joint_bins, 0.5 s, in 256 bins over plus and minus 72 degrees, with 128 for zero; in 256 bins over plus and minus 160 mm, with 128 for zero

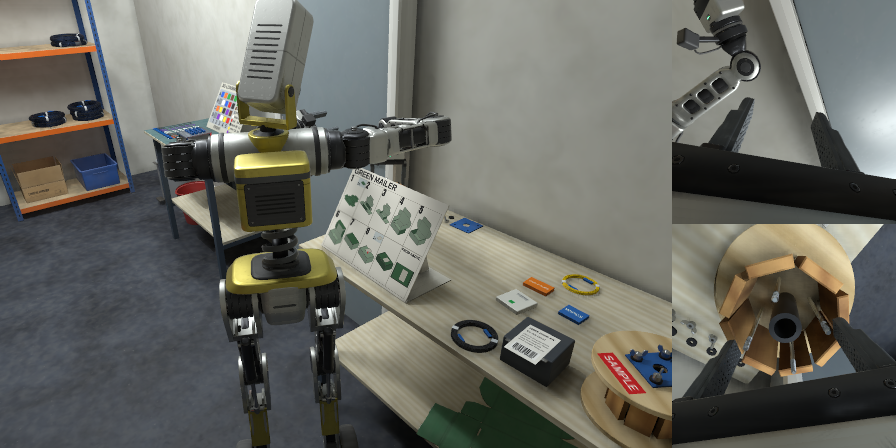R joints 89 70 -100 88 90 -79 31, 447 -426 956, 0 -1 -100, 21 98 0, 100. L joints 72 10 -78 114 3 -42 33, 405 -205 1205, 50 -87 0, 71 41 57, 62. Torso joints 471. Base. Camera -1141 11 1620, 88 -13 -46, -16 -99 -2

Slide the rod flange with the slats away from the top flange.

125 127 128 127 127 131 128 231 128 128 128 128 128 128 128 145 128 128 128 128
